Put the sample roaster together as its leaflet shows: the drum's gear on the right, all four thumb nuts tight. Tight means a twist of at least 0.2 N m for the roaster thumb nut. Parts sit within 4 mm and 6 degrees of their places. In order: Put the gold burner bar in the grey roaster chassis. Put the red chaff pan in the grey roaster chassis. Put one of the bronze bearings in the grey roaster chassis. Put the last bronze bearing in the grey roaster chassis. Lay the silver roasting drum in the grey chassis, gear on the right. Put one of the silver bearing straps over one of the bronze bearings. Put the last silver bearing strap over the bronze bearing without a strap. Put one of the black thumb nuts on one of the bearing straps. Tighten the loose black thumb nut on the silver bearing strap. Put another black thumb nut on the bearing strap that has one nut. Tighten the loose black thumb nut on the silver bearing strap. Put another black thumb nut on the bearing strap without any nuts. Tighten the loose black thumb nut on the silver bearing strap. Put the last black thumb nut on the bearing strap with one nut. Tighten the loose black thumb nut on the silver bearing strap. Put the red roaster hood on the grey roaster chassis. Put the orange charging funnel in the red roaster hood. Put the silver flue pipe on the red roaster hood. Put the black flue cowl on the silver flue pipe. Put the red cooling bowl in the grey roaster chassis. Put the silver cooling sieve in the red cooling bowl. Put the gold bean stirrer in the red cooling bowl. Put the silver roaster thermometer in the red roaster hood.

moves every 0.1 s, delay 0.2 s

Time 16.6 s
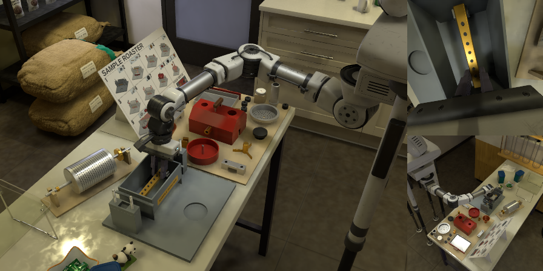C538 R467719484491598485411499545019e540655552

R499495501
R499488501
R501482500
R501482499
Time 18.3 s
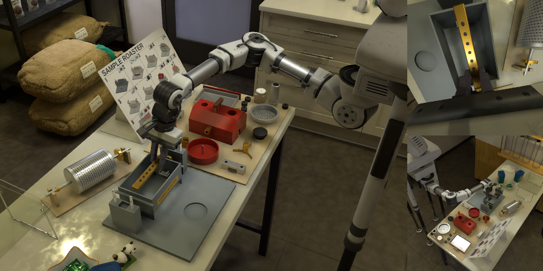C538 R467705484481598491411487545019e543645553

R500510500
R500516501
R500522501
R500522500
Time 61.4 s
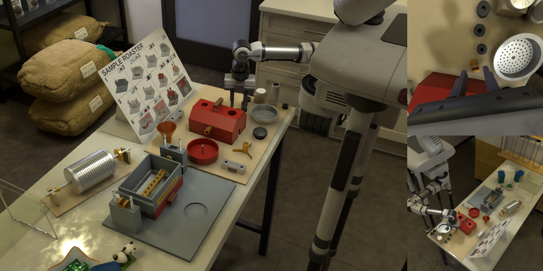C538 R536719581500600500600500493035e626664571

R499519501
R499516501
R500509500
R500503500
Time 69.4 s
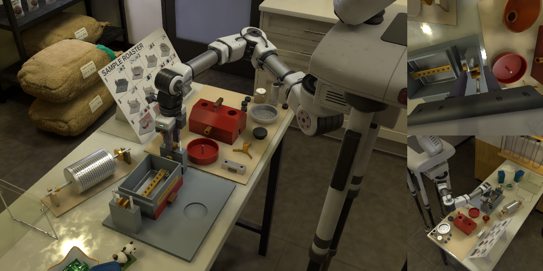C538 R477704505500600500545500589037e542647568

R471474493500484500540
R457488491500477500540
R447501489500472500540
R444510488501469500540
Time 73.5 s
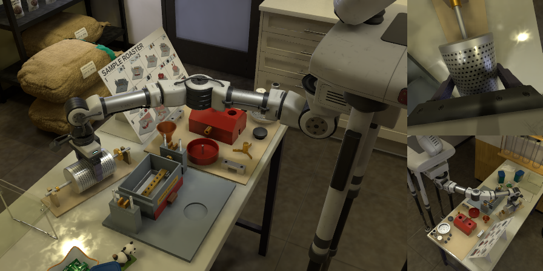C538 R412721491499600500430499571088e499663518

R501475500
R503467498
R511460496500498500500
R519458493500496500500
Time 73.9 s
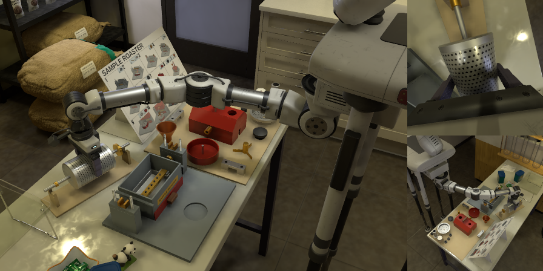C538 R413714491500600500430499571088e499660518

R531463490500494500500
R542469487500493499500
R547475486500492499500
R548480485499491499500
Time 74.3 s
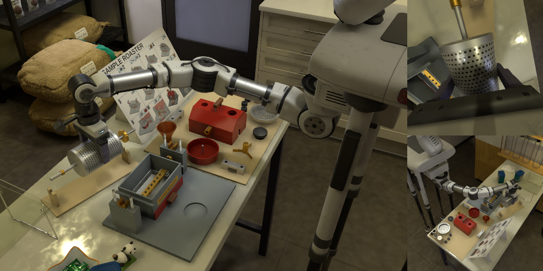C538 R423698487499600501425499566088e503652525

R549485485499491499500e516496526
R549488485500491499500
R548493485500491499500
R546499486500491499500
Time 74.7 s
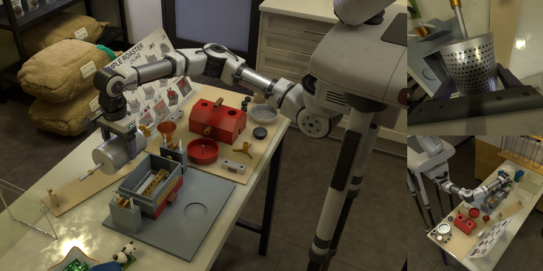C538 R444691481499600500417499556088e511647538

R536510489500493500500
R523518493499496500500
R510518496499498499500
R503513498
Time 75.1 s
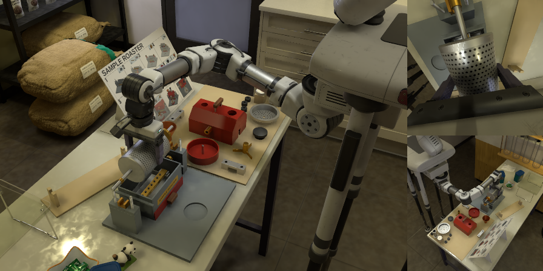C538 R461693475499600501411499546088e516647545

R500510499
R499509499
R500508500
R501507500
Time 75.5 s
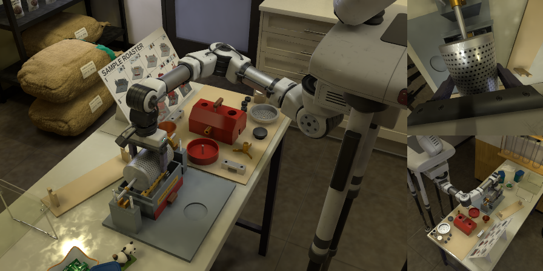C538 R462700474500600500411500545088e516651546

R501503501
hold
hold
hold
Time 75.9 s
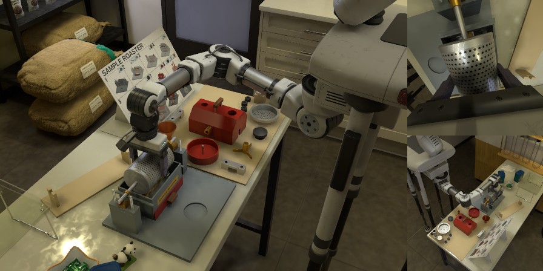C538 R462703475500600500411500545088e516652547

hold
R500500500
R500501500
R500503500
R501504500
R501505500
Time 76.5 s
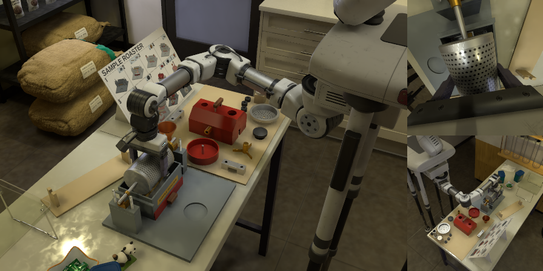C538 R462703475500600500411500545088e516653547

R500505500
R500505500500501500500
R500505499
hold
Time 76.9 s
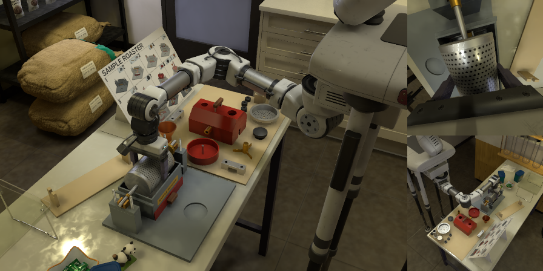C538 R462706475500600500411500545088e516654547

hold
R500501500500500500518
hold
hold
hold
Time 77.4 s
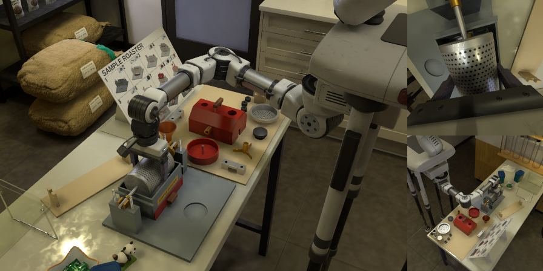C538 R462708474500600500411500546088e516655547

hold
hold
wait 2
R500493500
R499486500
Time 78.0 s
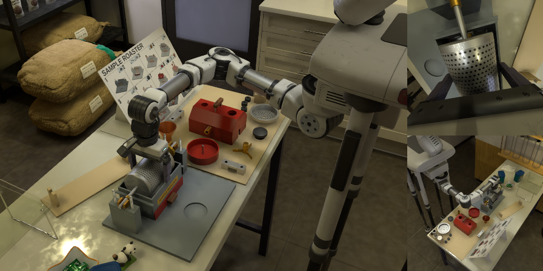C538 R462708474500600500411500546106e516655547

R501475502500501500500
R503467507500503500500
R503465521500509500500
R504470536500516500490
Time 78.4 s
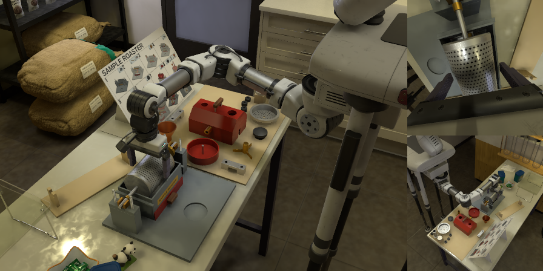C538 R462702475500600500411500546106e516652547

R506480549500522500500
R508489557500526500500e533497530
R508495559500527500500
R507499559500527499500
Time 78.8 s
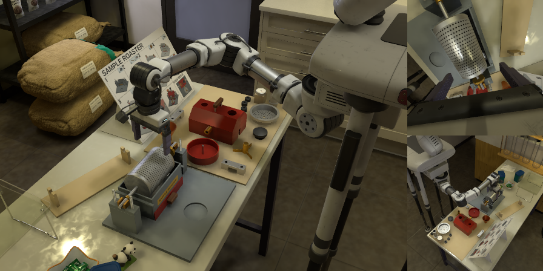C538 R464689489499600500424500565100e525645555

R508503558500527499500
R508505558500527500500
R509506557501527500500
R509506557501527500500
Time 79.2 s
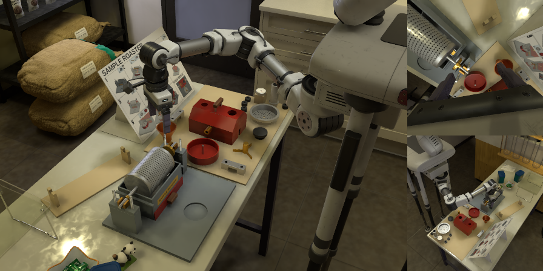C538 R468688515500600499456500590096e541645567

R507508557500527500500
R506512558500527500500
R507517558500526500500
R508522557500525500500
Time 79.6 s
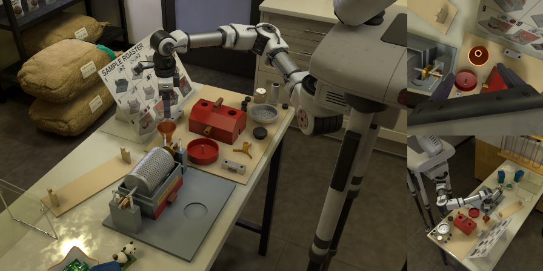C538 R472691540499600500496500600096e556646573

R507530553501523500500e517516508
R506537546501520500500e512521507
R503540533500514500500
R502539520500508500500
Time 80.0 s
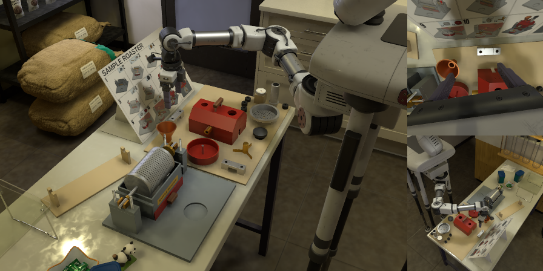C538 R476701565500600500534500594096e565651577

R501530509501504500500
R500518503
R499508501
hold
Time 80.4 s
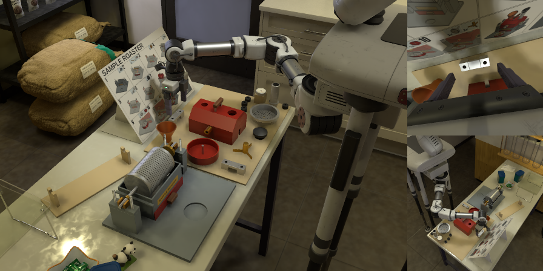C538 R477717575500600500548500588096e568659579

hold
hold
R500504498
R499510497
R498517498
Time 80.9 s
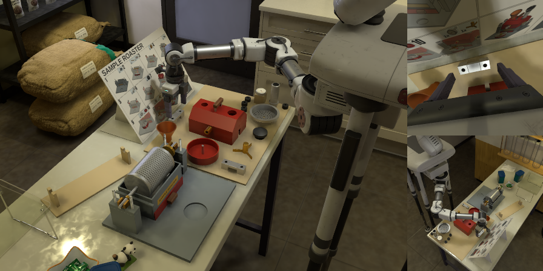C538 R477719575500600500548500588096e567660579

R499520500
R500517500
R500512500
hold
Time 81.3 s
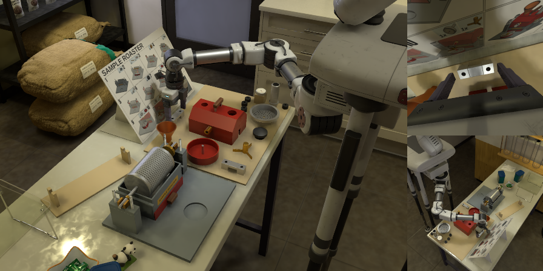C538 R476726574500600500548500588096e567663579

R500502500
R500500500500500500460
R500500500500500500460
R500500500500500500460
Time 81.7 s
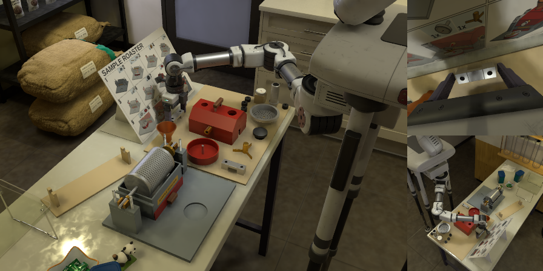C538 R476729574500600500548500588096e567665579

R500500500500500500460
R500500500500500500460
R500500500500500500490
R500500500500500500490
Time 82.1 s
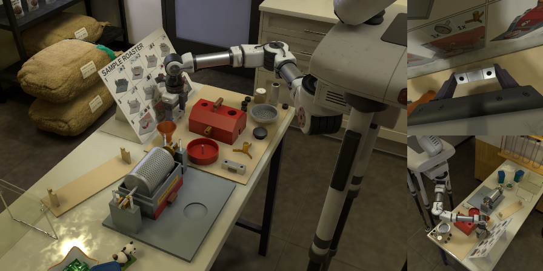C538 R476729574500600500548500588080e567665579

R500500500500500500490
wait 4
R500493500
R500484499
R500470498500499500500
R500459495500498500500
R497451485500495500500
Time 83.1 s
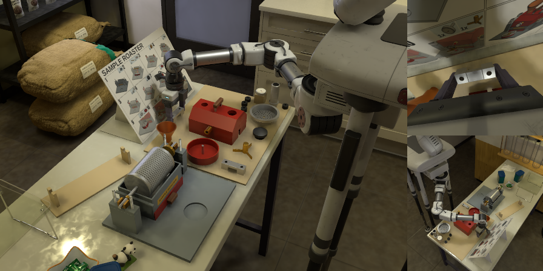C538 R476724574500600500548500588080e567663579

R493449474500491500500
R491455463500487499500
R491464456499484499500
R490473450499482500500
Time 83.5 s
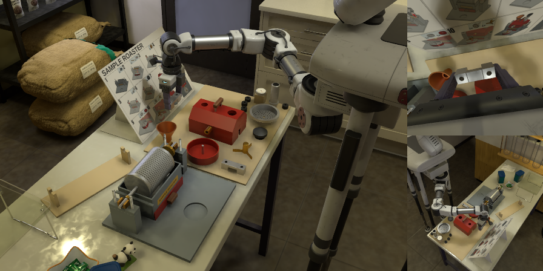C538 R474703566499600501539500592080e565653578

R489478446500481500500e475494490
R487483443500480500500e470495487
R487488441500479500500
R487492440500479500500
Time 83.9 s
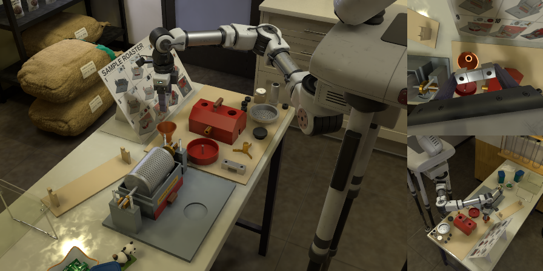C538 R469692543500600500512500599080e556647574

R488495440499479500500
R488495440499479500500
R487495440500480500500
R486495440500480500500
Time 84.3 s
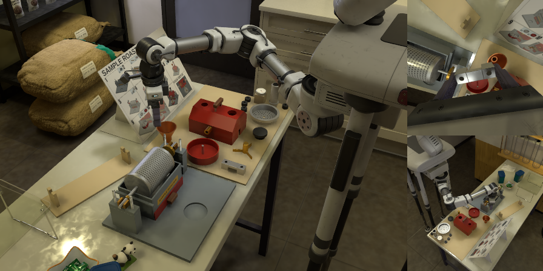C538 R464689517500600500479500598080e541645566

R487495441500479500500
R488495442500479501500
R488496442499479501500
R487497440499479500500
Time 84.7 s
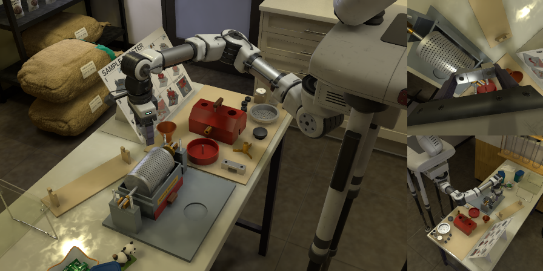C538 R457686491500600500450500587080e525643553

R487499439500480500500
R487499440500480501500
R488500443500480501500
R491504451500482500500
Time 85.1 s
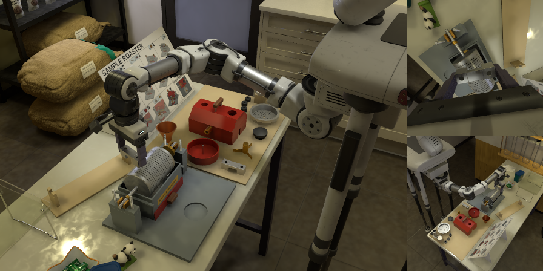C538 R452685465500600500426500567080e511643535

R492509461500486500500
R495512477499492501500
R498513491499496501500
R499511499
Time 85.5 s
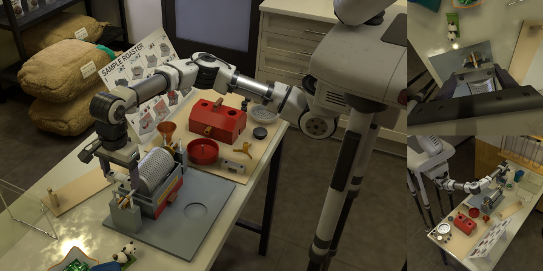C538 R447688445500600501412500547080e502644517

R500509500
R500505500
hold
hold
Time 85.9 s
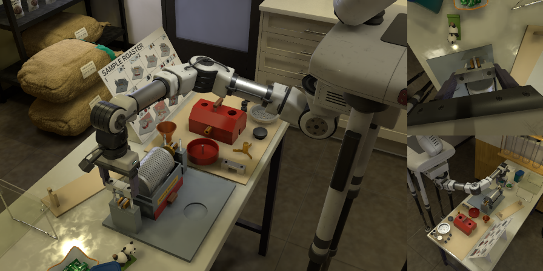C538 R447693444500600500411500545080e501647516

hold
R500501500
R501502500501500499500
R501503500
R500505500
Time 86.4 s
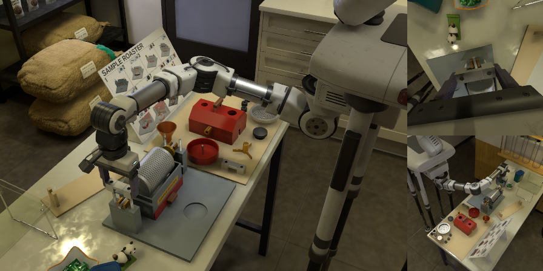C538 R447693444500600500411500545080e501647516

R500506500
R500505500
hold
hold
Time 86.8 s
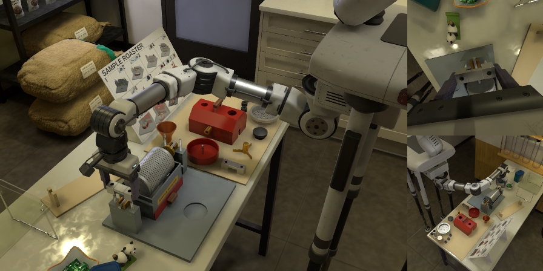C538 R447695444501600501411500545080e501648515

R500500500
hold
R500501500
R500506500
R499512500
R499518500
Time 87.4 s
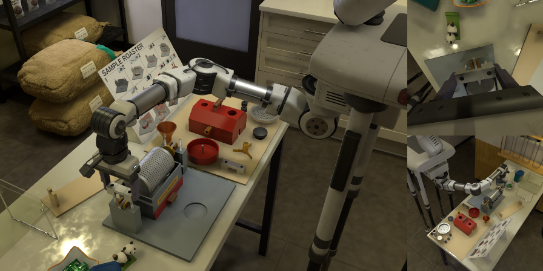C538 R447696444500600501411500545080e501648515

R499520500
R500516500
R500510500
Re499507501
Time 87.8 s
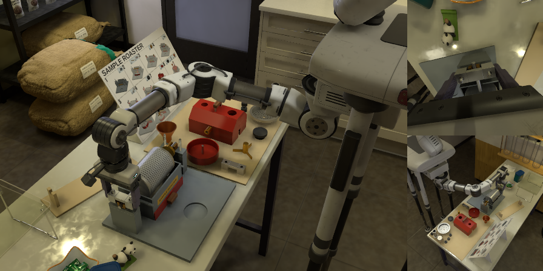C538 R447704444501600501411500545080e500652516

hold
R500501500
hold
R500501500500500500518
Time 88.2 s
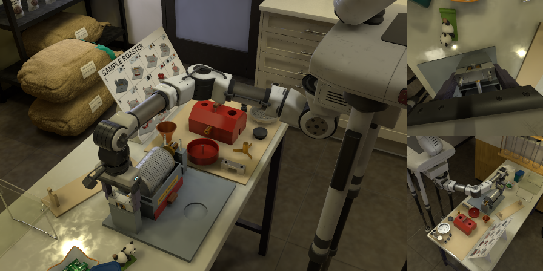C538 R447706444500600501411500545080e500654516

hold
hold
hold
R500500500
hold
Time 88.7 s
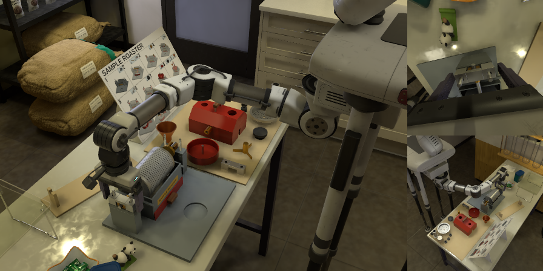C538 R447706444500600501411500545098e500654517

hold
R500495500
R500488500
R500478500
R501470500
R501466500
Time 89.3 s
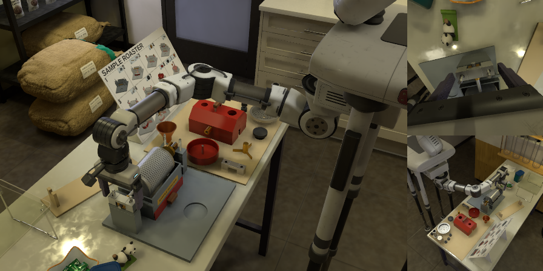C538 R447702444500600501411500545098e500653516

R501466500
R501476499
R501486499
R500494500
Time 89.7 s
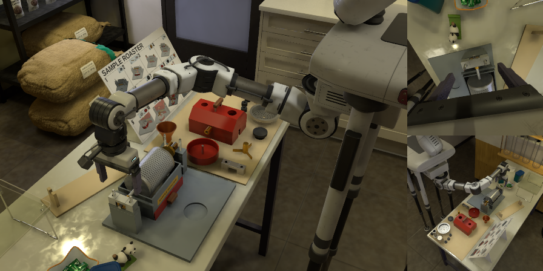C538 R447688444500600501411500545098e501646515

hold
hold
B499500500
B490498500
B475497500
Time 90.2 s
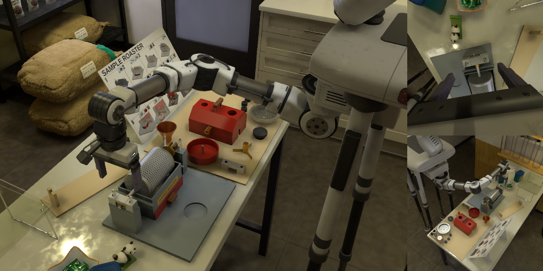C538 R447686444500600501411500545098e501644514

R502498499 B462495500
B457495500
B463496500
B478498499
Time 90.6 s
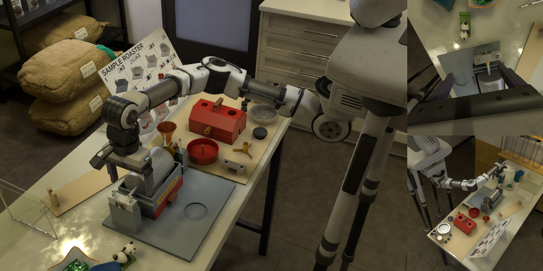C538 R458686438500600501411500545098e510644510

hold
hold
hold
hold
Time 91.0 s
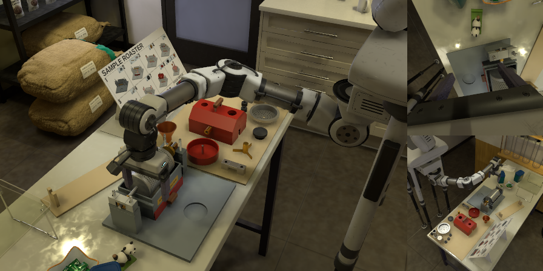C538 R466686435500600501411500545098e519644505

hold
hold
hold
R500493500
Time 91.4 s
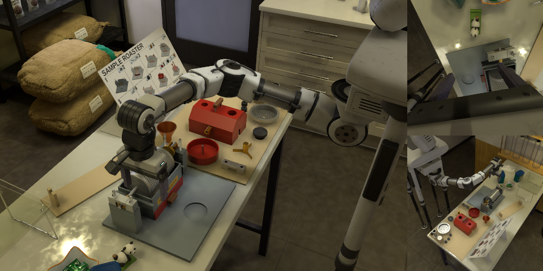C538 R465686435500600501411500545098e519644505

R502487501
R508487508
R515492517500500500491
R525501529
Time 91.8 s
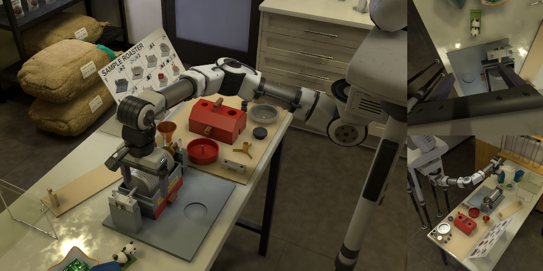C538 R466682436500600501411500545098e519643505

R533511539
R538517544
R540520544
R540523544
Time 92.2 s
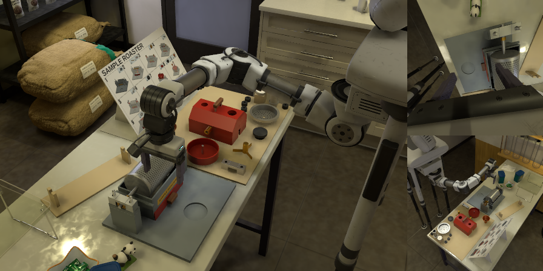C538 R478684449499600501411499545089e525642520

R539524544
R539524544e538519547
R539523545
R540524544
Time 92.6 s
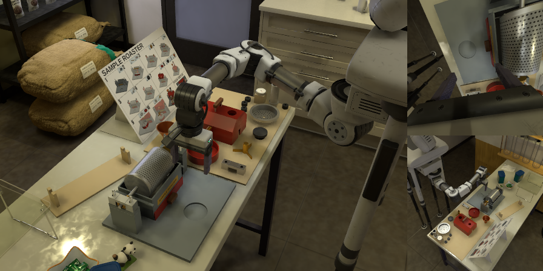C538 R495694468499600501411499545089e539647542

R540525543499500499500
R539526542
R537527542
R533527538
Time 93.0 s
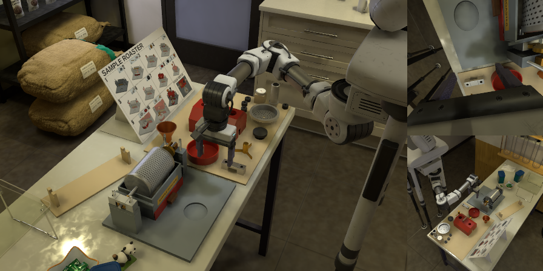C538 R513704487500600499411500545089e560655560

R528527531e548521516
R518522519e531518509
R508516509
R502509503
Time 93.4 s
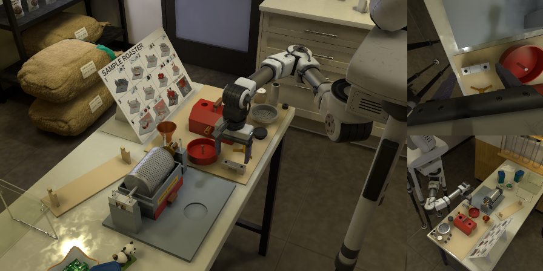C538 R526716502500600499411500545089e583665570

hold
hold
hold
R500508501
R500517501
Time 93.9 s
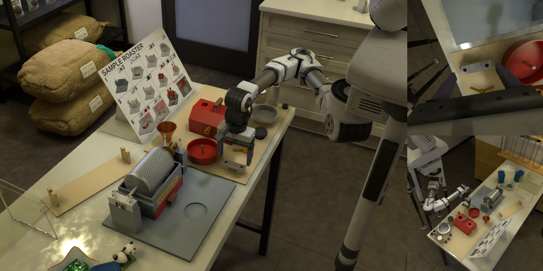C538 R527719503500600500411500545089e587668571

R499519501501499501500
R499517501
R499510500500500500500
hold
